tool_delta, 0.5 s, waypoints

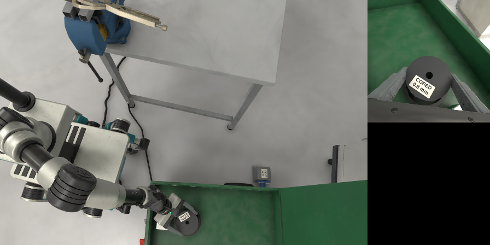R 14 1175 -93, 54 74 -40, -59 0 -81, 99. Camera 1790, 0 95 31, 100 0 0

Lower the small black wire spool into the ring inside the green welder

R492498509500500500490
